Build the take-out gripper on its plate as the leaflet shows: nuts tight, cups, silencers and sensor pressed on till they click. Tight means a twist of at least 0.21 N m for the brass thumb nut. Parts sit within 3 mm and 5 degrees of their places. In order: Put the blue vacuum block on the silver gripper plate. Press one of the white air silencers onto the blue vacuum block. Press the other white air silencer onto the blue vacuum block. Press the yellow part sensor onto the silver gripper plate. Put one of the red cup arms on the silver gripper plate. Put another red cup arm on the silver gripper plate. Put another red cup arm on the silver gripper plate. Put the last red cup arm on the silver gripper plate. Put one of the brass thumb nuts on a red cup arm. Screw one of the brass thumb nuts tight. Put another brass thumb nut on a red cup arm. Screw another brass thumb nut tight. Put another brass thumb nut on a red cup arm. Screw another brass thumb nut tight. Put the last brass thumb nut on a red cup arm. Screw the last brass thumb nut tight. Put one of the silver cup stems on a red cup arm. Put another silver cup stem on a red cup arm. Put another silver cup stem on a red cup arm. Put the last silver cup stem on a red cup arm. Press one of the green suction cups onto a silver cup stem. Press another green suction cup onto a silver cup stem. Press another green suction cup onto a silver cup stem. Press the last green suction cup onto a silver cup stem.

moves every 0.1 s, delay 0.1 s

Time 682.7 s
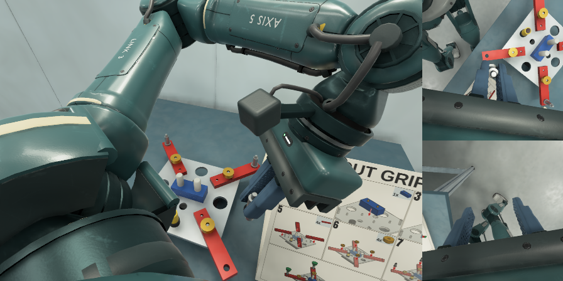C540 R621591195501600500495500400061e587540127 L510567289459591498495500600013e486517349 E550540

L498559497e510531505
L500555499e509531503
L500547500e507525501
L500535501e504519501
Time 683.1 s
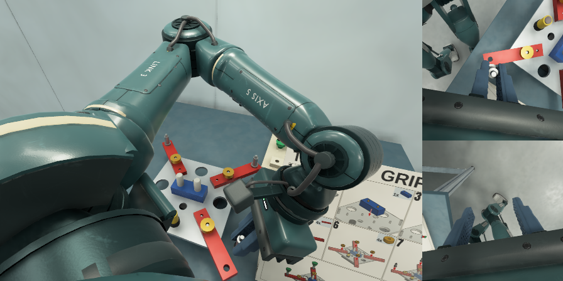C540 R621591195501600500495500400061e587540127 L510591288459591497496501600013e490529350 E550540

L500523501
L501516500
L501511500
L501507499
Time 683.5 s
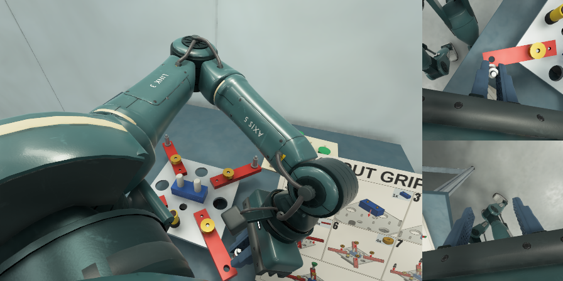C540 R621592195501600500495500400061e587540127 L510600289459591497496501600013e491535350 E550540

L500505499
hold
hold
hold
L498499500
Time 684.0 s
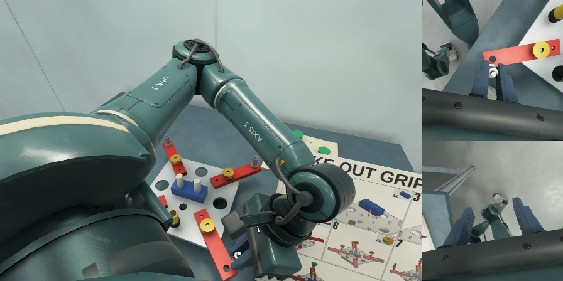C540 R621592195501600500495500400061e587540127 L510601288459591497496501600013e491536350 E550540

L496499500
L495500500
L495500500
L495500500
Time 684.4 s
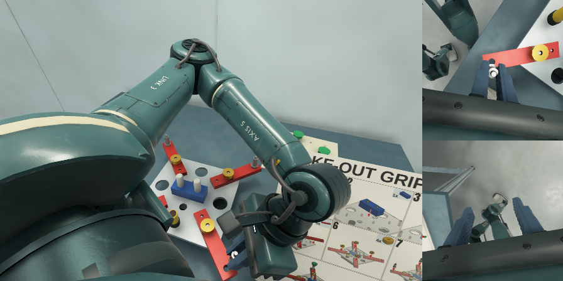C540 R621592195501600500495500400061e587540127 L508601288459591497496501600013e490536351 E550540

L495500501
L495501501
L495503500
L497504500
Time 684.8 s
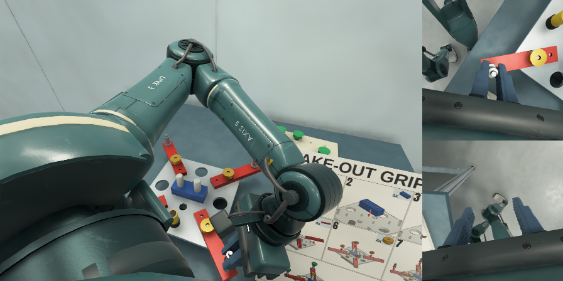C540 R621592195501600500495500400061e587540127 L506602288459591497496501600013e488536351 E550540

L498504500
L499504500
L500505500
L501506500
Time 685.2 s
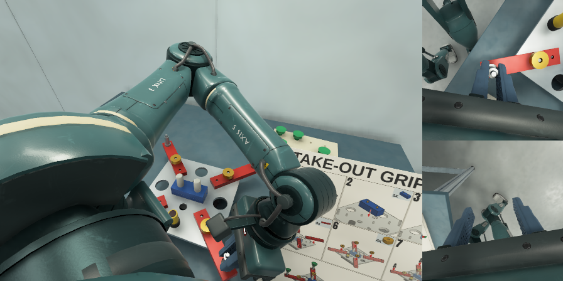C540 R621592195501600500495500400061e587540127 L505604288459591497496501600013e488538351 E550540

L500505500
L500505500
L500505500
L500505500
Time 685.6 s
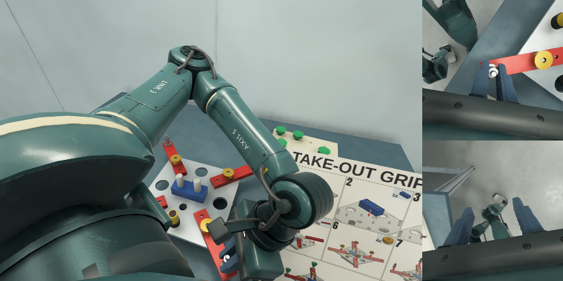C540 R621592195501600500495500400061e587540127 L505606288459591497496501600013e489539351 E550540

L500505500
L500505500
L500504500
L500503500
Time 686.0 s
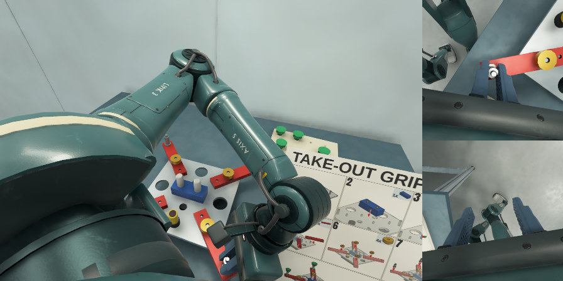C540 R621592195501600500495500400061e587540127 L505608288459591497496501600013e489541351 E550540

hold
hold
L500501500
L500500500500500500518
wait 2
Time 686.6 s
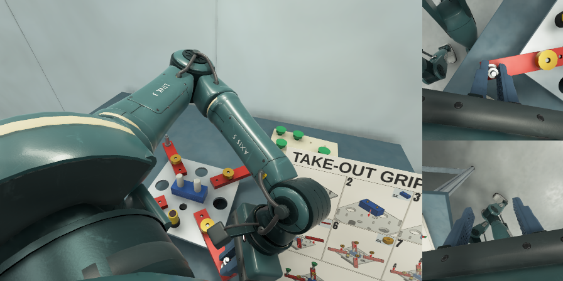C540 R621592195501600500495500400061e587540127 L505608288459591497496501600019e489541351 E550540

hold
L500499500
L500494500
L500487500
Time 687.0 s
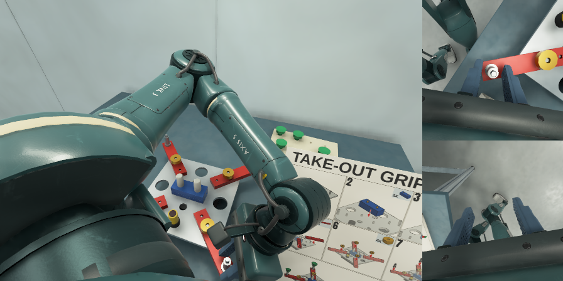C540 R621592195501600500495500400061e587540127 L505608288459591497496501600031e489540351 E550540

L500480500e499484499
Re500502500 L500474501500500500526
L499470506500497500500
L498471515500491500500
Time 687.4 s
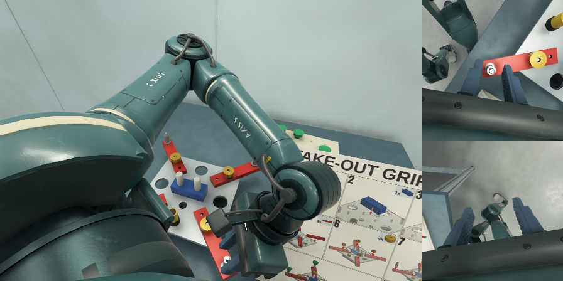C540 R621591195501600500495500400061e587540127 L505597289459591497495501600038e485531352 E550540

L493480530500480501500
L490488545500470502500
L489498553500464502500
L491507555500462501500
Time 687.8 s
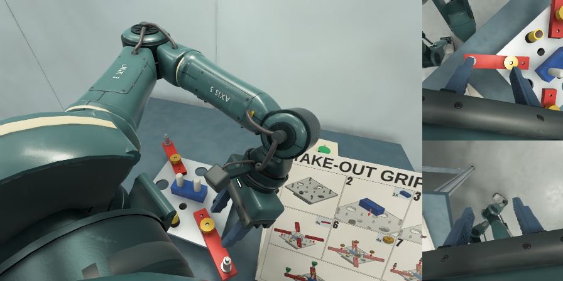C540 R621591195501600500495500400061e587540127 L502589304462591483461501592057e457532353 E550540

L495512557500460501500
L498513558499459502500
L503515558499458502500
L508518559500456501500
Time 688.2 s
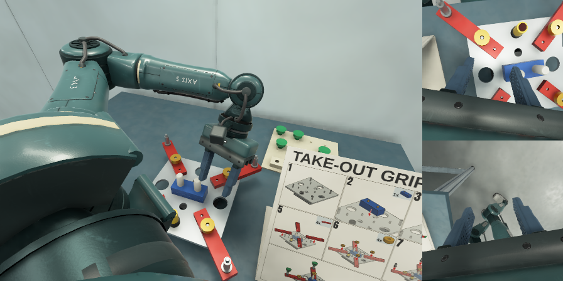C540 R621591195501600500495500400061e587540127 L500594329478590461415501552057e438537349 E550540

L516517557500455500500
L524516556500454500500e505501501
L532516554499454500500e514500505
L539515551499454500500e520501507
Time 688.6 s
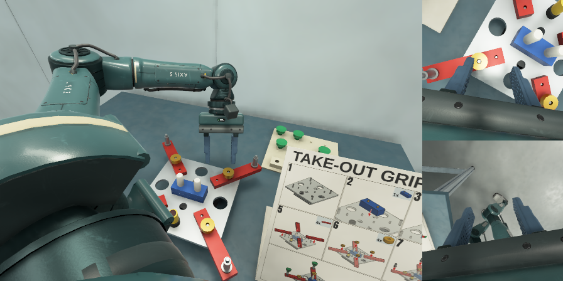C540 R621591195501600500495500400061e587540127 L509601353507589454401501486057e439538349 E550540

L546516547500454500500e524502508
L551515543500455499500
L554515540500457499500
L556514537500458499500
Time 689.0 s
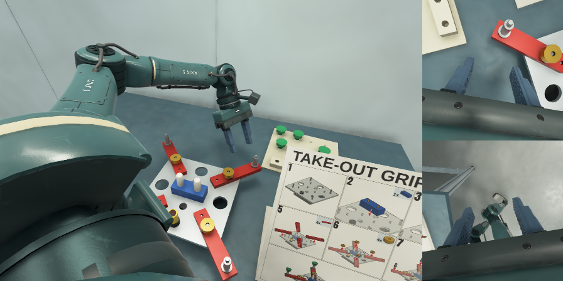C540 R621591195501600500495500400061e587540127 L526606371533588465427500432057e447539352 E550540

L558513534501459499500
L559512531501461499500
L554511526501465498500e545499502
L546510521501471498500
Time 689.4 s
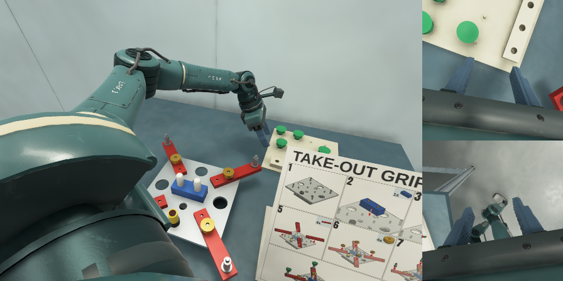C540 R621591195501600500495500400061e587540127 L554612388548587493486500401057e468541354 E550540

L534507516501478499500
L522506509501486500500
L512503504501493500500
hold
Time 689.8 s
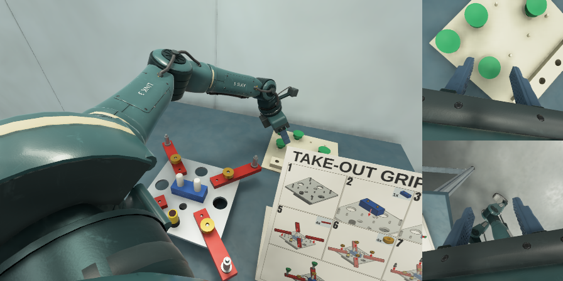C540 R621591195501600500496500400061e587540127 L567615395549587508515501401057e479541353 E550540

hold
hold
hold
L499506500
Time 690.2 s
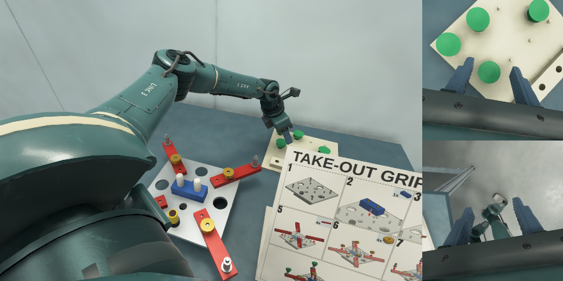C540 R621591195501600500495500400061e587540127 L567615395549587509516501401057e479541353 E550540

L499511500
L499516500
L500518500
L500516500
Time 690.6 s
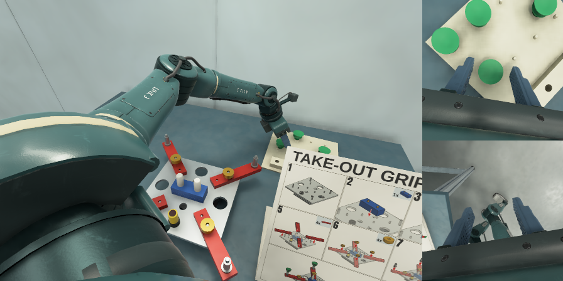C540 R621591195501600500495500400061e587540127 L566621395549587509516501401057e481545353 E550540

L500511500
hold
hold
L500500500500500500460
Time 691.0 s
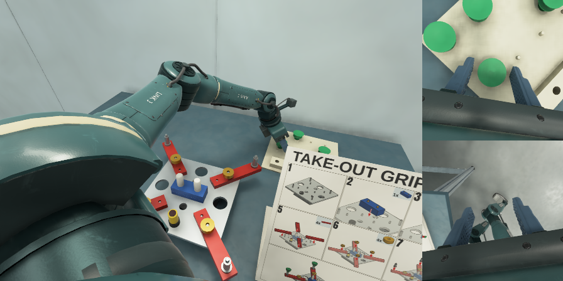C540 R621591195501600500495500400061e587540127 L567624395549587509516501401057e481547353 E550540

L499500500500500500460
L499500500500500500460
L500500500500500500460
L500500500500500500461
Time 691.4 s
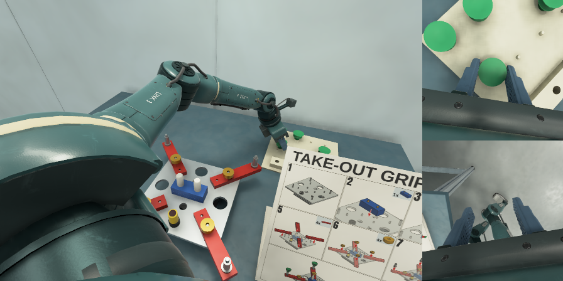C540 R621591195501600500495500400061e587540127 L566624395549587509516501401038e481547353 E550540

hold
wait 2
L500496500
L499492500
L494487498500502500500
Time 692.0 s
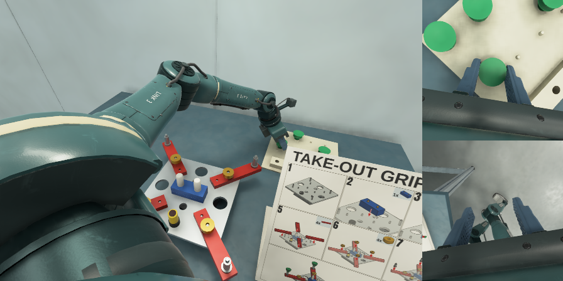C540 R621591195501600500495500400061e587540127 L566623395549587509516501401038e480545353 E550540

L488483495500504500500
L474481490500510500500
L460482484499516500500
L450484479499520500500
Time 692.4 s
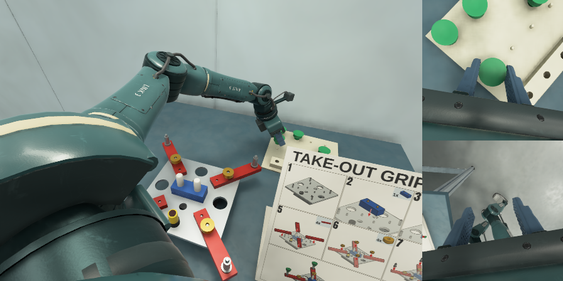C540 R621591195501600500495500400061e587540127 L557616392550587504505502400038e466541354 E550540

L443486476500523500500
L440487473500524500500
L441487471499524500500
L441488469499524500500
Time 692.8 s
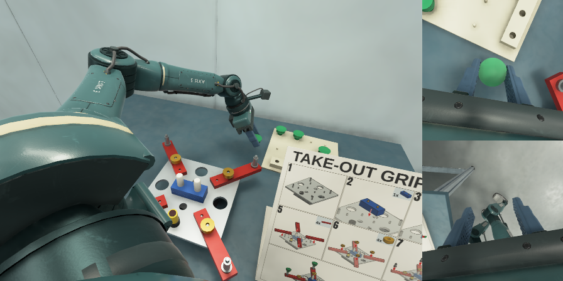C540 R621591195501600500495500400061e587540127 L532610380548587487472502404038e441540350 E550540

L441489469499524500500
L441490469499525501500
L441489467499525501500
L442489466499525500500
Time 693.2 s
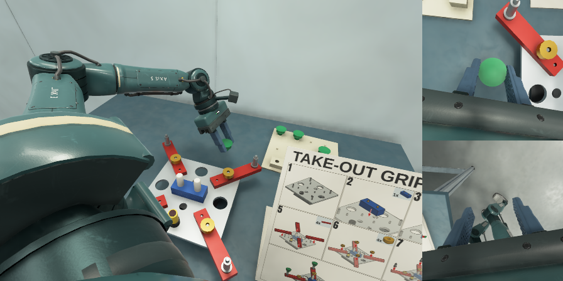C540 R621591195501600500495500400061e587540127 L506605367540587471439502421038e422540340 E550540

L442490465499525500500e466505471
L444490464499524501500e468508468
L444490462499524501500e469508466
L446489461499525500500e472505465
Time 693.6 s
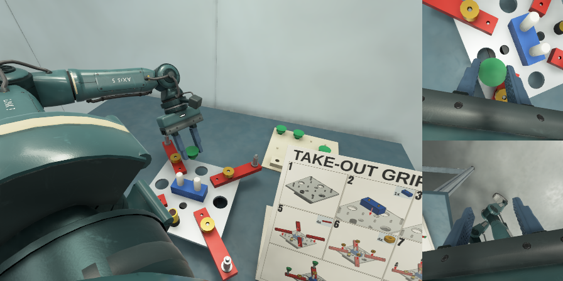C540 R621590195501600500495500400061e587540127 L481599351527587458415502447038e406542326 E550540

L448489460499525500500e475504464
L449489460500524501500
L448489459500524501500e477487458
L452490462499522501500e483474460
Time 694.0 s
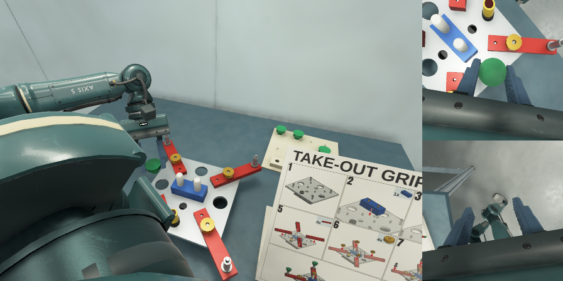C540 R621591195501600500495500400061e587540127 L458595334511587452402502481038e395541308 E550540

L459491467499519501500e489467466
L471493476499514501500e494470475
L480495484499510500500e498477483
L489501492e500484491
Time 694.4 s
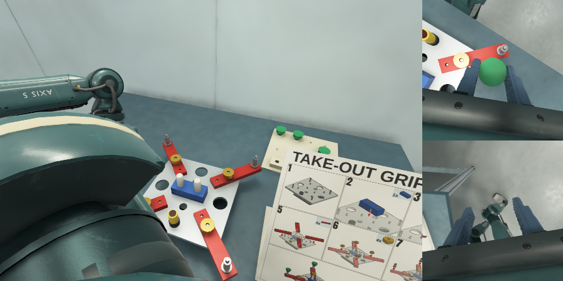C540 R621591195501600500495500400061e587540127 L442592321498587450400501506038e392530295 E550540

L497506497e502490500
L499507500
L499505500
hold
